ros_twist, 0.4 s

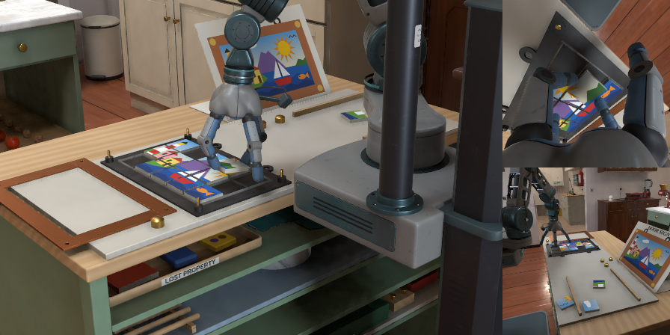R 381 148 873, 0 14 -99, 11 98 14, 51, tips 0 -34 157, 98 0 156, 0 36 157, -97 0 156. Base. Camera -838 1086 1493, 72 -58 -38, -64 -77 -2

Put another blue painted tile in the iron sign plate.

twist: {linear: {x: -0.011, y: 0.027, z: -0.041}, angular: {x: 0.01, y: -0.02, z: 0.18}}
gripper: {position: 0.035}
thumb: {thumb_x: 0.000, thumb_y: 0.000, thumb_z: 0.000}
index: {index_x: 0.000, index_y: 0.000, index_z: 0.000}
middle: {middle_x: 0.000, middle_y: 0.000, middle_z: 0.000}
ring: {ring_x: 0.000, ring_y: 0.000, ring_z: 0.000}
cmd_vel: {linear: {x: 0.000, y: 0.000}, angular: {z: 0.000}}
